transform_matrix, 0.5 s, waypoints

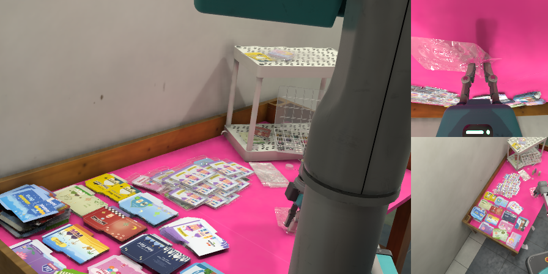R 820 -29 434, -4 23 -97, -99 -14 1, 16. Camera -354 284 1154, 92 -6 -39, -3 -99 10
matrix: 0.131 -0.991 -0.039 0.820 -0.964 -0.136 0.227 -0.029 -0.230 0.008 -0.973 0.434; gripper: 0.016

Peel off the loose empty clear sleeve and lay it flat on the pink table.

matrix: 0.132 -0.991 -0.034 0.820 -0.972 -0.137 0.190 -0.029 -0.193 0.008 -0.981 0.431; gripper: 0.035
